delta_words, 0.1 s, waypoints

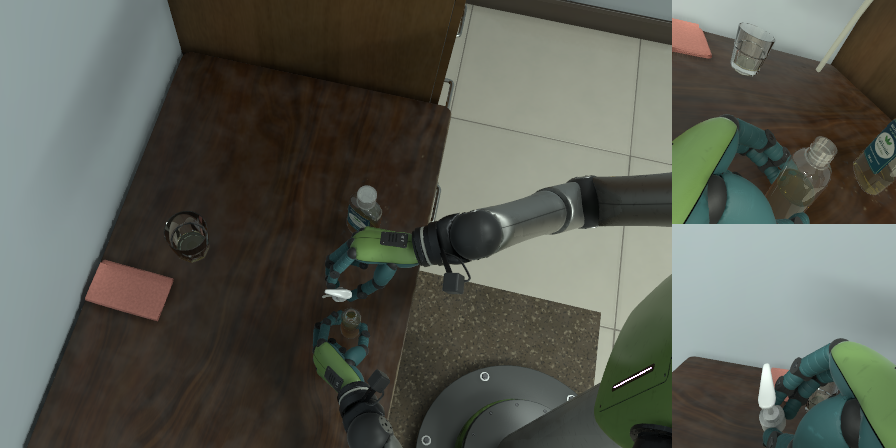R 33 1073 357, -50 78 -39, -86 -36 37, 15, tips 15 31 124, 23 63 125, 6 60 125, -10 43 56, -22 41 51. L 50 1272 359, 34 47 81, 92 0 -38, 31, tips 15 -23 124, 24 -69 125, 6 -69 125, -10 -43 56, -22 -42 51. Camera 1338, 2 92 40, 100 -2 0

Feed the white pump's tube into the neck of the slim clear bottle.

R right 25 down 10 tipnear 21 cw 19 tipright 5 close 14t501510497i499493498m500496498r500499500l501499501 L right 8 down 14 tipaway 0 close 14t501489498i499506499m500505499r500500500l500500500
